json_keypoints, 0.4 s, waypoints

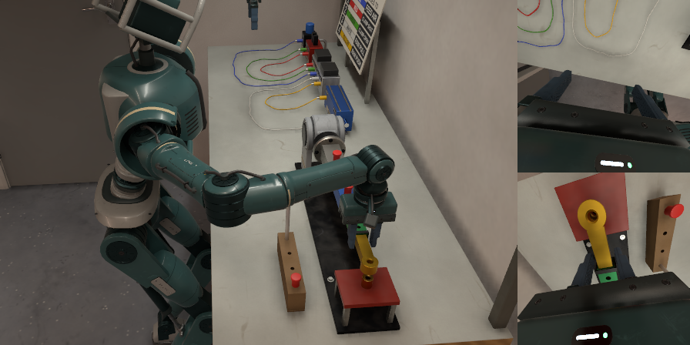R 501 -423 153, 1 1 -100, -100 0 -1, 38. L 334 471 345, 0 0 -100, 0 -100 0, 110. Base. Camera 194 -1242 943, 8 81 -58, 100 -9 0
{"right": {"points": [500.7, -424.0, 273.2, 530.2, -423.0, 153.4, 472.6, -422.7, 153.0]}, "left": {"points": [334.3, 471.3, 465.2, 334.5, 406.3, 345.2, 334.3, 536.3, 345.1]}, "base": [0.0, 0.0, 0.000]}

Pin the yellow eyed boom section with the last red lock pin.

{"right": {"points": [477.6, -426.9, 312.0, 510.6, -427.6, 192.0, 445.0, -426.7, 191.9]}, "left": {"points": [334.1, 471.4, 465.2, 334.4, 406.4, 345.2, 334.1, 536.4, 345.2]}, "base": [-0.3, 0.2, 0.000]}
